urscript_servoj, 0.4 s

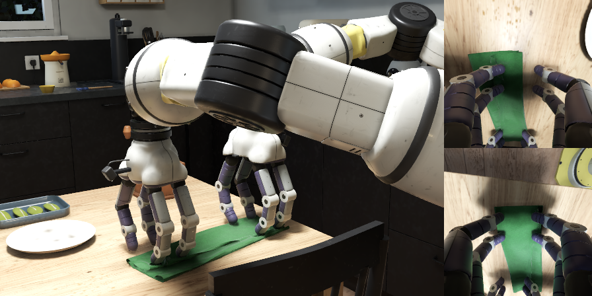R joints 118 3 -116 75 -58 75 81, 745 38 775, 0 0 -100, -94 33 0, 66, tips 30 -46 234, 29 46 234, -29 50 233, -29 -49 233. L joints 115 27 -117 73 -66 81 20, 851 289 775, 0 0 -100, 94 -33 0, 71, tips 29 52 234, 29 -45 234, -29 -51 233, -29 53 234. Torso joints 386. Camera 131 1174 1232, 51 -83 -21, -85 -52 -2
servoj([2.0508, 0.0579, -2.0268, 1.3053, -1.0117, 1.3171, 1.4059]) # right
rq_move(171) # right
set_thumb([0.030, -0.046, 0.234]) # right
set_index([0.029, 0.046, 0.234]) # right
set_middle([-0.029, 0.050, 0.233]) # right
set_ring([-0.029, -0.049, 0.233]) # right
servoj([1.9988, 0.4732, -2.0425, 1.2756, -1.1530, 1.4165, 0.3526]) # left
rq_move(165) # left
set_thumb([0.029, 0.052, 0.234]) # left
set_index([0.029, -0.045, 0.234]) # left
set_middle([-0.029, -0.051, 0.233]) # left
set_ring([-0.029, 0.053, 0.234]) # left
set_torso([0.386])

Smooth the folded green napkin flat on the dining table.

servoj([2.0529, 0.0568, -2.0263, 1.3176, -1.0117, 1.3149, 1.4177]) # right
rq_move(182) # right
set_thumb([0.030, -0.039, 0.232]) # right
set_index([0.029, 0.033, 0.231]) # right
set_middle([-0.029, 0.039, 0.231]) # right
set_ring([-0.029, -0.037, 0.231]) # right
servoj([2.0024, 0.4845, -2.0443, 1.2967, -1.1564, 1.4142, 0.3598]) # left
rq_move(122) # left
set_thumb([0.029, 0.058, 0.234]) # left
set_index([0.029, -0.073, 0.233]) # left
set_middle([-0.029, -0.062, 0.234]) # left
set_ring([-0.029, 0.058, 0.235]) # left
